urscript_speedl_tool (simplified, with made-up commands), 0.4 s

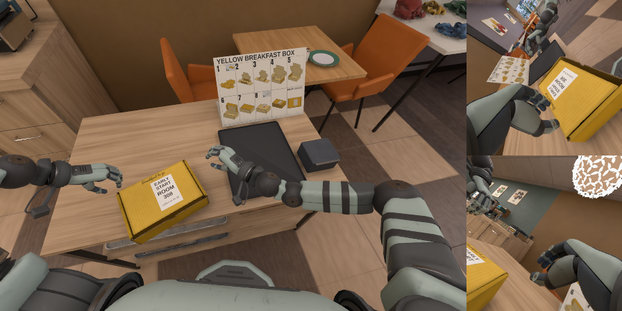R -71 523 344, -70 62 34, -39 -74 55, 18, tips 13 24 105, 18 54 105, 4 55 105, -10 54 102. L -358 515 244, 3 100 2, -84 4 -54, 27, tips 12 -19 105, 18 -58 105, 4 -59 105, -11 -59 102. Base. Head 4 55. Camera 1429, 0 82 57, 100 0 0

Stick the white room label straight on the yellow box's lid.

right: speedl(in_tool([-0.039, 0.011, -0.031, 0.00, 0.00, 0.00]), a=5)
right: rq_move(198)
right: set_thumb([0.000, 0.000, 0.000])
right: set_index([0.000, 0.000, 0.000])
right: set_middle([0.000, 0.000, 0.000])
right: set_ring([0.000, 0.000, 0.000])
left: speedl(in_tool([0.021, 0.149, -0.044, 0.00, 0.00, 0.00]), a=5)
left: rq_move(169)
left: set_thumb([0.000, 0.000, 0.000])
left: set_index([0.000, 0.000, 0.000])
left: set_middle([0.000, 0.000, 0.000])
left: set_ring([0.000, 0.000, 0.000])
set_base([0.000, 0.000, 0.000])
set_head([0.00, 0.00])
